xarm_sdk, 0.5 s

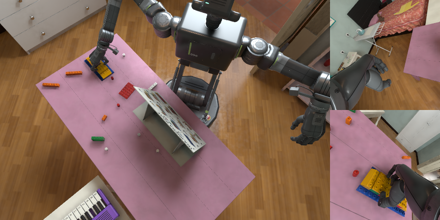R 188 -571 28, 0 1 -100, 88 -47 0, 29, tips 15 17 107, 16 78 107, 6 45 63, -10 42 56, -22 42 51. L 388 428 409, 0 -1 -100, -97 -25 0, 26, tips 15 -26 124, 21 -67 126, 4 -67 125, -12 -68 122, -28 -70 109. Base. Camera 776 15 1223, -35 -10 -93, -33 94 3
right.set_servo_cartesian([187.9, -571.5, 28.4, -180.0, -0.4, 61.8])
right.set_gripper_position(260)
right.move_thumb(15.4, 17.0, 107.1)
right.move_index(16.0, 77.6, 107.4)
right.move_middle(6.4, 45.2, 63.4)
right.move_ring(-9.9, 42.4, 56.2)
right.move_little(-21.7, 41.7, 51.2)
left.set_servo_cartesian([388.3, 428.4, 409.3, 180.0, -0.3, -75.6])
left.set_gripper_position(229)
left.move_thumb(15.1, -26.3, 124.4)
left.move_index(20.9, -67.0, 125.6)
left.move_middle(4.1, -67.3, 124.9)
left.move_ring(-12.4, -68.3, 121.6)
left.move_little(-27.6, -70.2, 109.1)
base.move(0.0, 0.0, 0.0)

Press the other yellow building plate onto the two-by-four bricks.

right.set_servo_cartesian([187.5, -571.4, 28.5, -180.1, -0.3, 61.9])
right.set_gripper_position(351)
right.move_thumb(13.9, 10.0, 112.9)
right.move_index(14.4, 84.9, 115.3)
right.move_middle(6.4, 43.2, 73.3)
right.move_ring(-9.8, 40.3, 65.2)
right.move_little(-20.9, 39.3, 58.9)
left.set_servo_cartesian([388.4, 428.7, 408.8, 180.0, -0.3, -75.6])
left.move_thumb(15.1, -26.4, 124.4)
left.move_index(20.9, -67.1, 125.6)
left.move_middle(4.1, -66.8, 125.4)
left.move_ring(-12.5, -69.0, 121.7)
left.move_little(-27.5, -70.0, 109.1)
base.move(-0.2, 0.0, 0.0)
